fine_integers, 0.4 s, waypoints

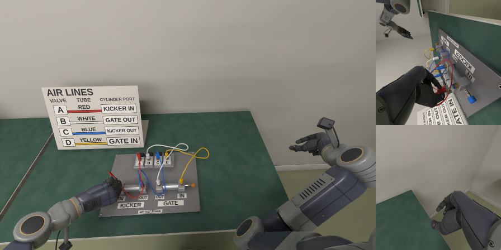R 443 -404 213, 47 33 -82, 57 -82 0, 14, tips 15 27 125, 15 67 126, 7 44 74, -10 40 66, -21 39 60. L 384 252 99, 85 -1 -53, 0 100 -1, 2, tips 16 -34 124, 16 -58 125, 7 -44 68, -10 -41 60, -21 -40 54. Base. Camera 111 -3 696, 68 -3 -74, -5 -100 0
44295,-40360,21291,-27061,-8514,-8512,1392,1521,2654,12466,1506,6734,12570,650,4358,7393,-978,4010,6638,-2087,3870,6002,38387,25152,9913,-108,21276,-134,214,1588,-3391,12443,1597,-5785,12536,664,-4425,6820,-1042,-4117,5998,-2105,-4007,5435,0,0,0

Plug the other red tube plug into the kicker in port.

44270,-40364,21304,-27061,-8513,-8517,1372,1536,2671,12474,1500,6751,12544,645,4368,7414,-984,4024,6588,-2066,3865,5996,38310,25077,9538,-359,20853,-596,0,1596,-3821,12333,1581,-5383,12468,655,-4413,6764,-1052,-4164,5941,-2076,-4059,5388,-2,-1,0
